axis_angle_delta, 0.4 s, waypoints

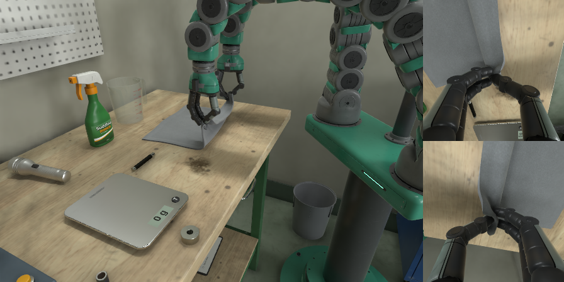R 495 -234 86, 3 1 -100, 94 -34 2, 0, tips 0 -6 142, 12 7 145, -12 8 145. L 622 -37 85, 0 -3 -100, -65 76 -3, 0, tips 0 4 141, 12 -9 145, -12 -10 145. Camera 749 706 422, -17 -86 -48, -98 20 -1

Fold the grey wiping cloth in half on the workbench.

right position: 4.4 -3.0 -0.8; rotation: 0.00 0.01 -1.00 27.4; thumb: 0.0 2.1 -1.2; index: 0.0 -1.9 -1.0; middle: 0.0 -2.0 -1.0
left position: 4.2 -2.9 -0.7; rotation: 0.03 0.02 1.00 27.3; thumb: 0.0 -1.9 -1.1; index: 0.0 1.8 -0.9; middle: 0.0 2.0 -1.0
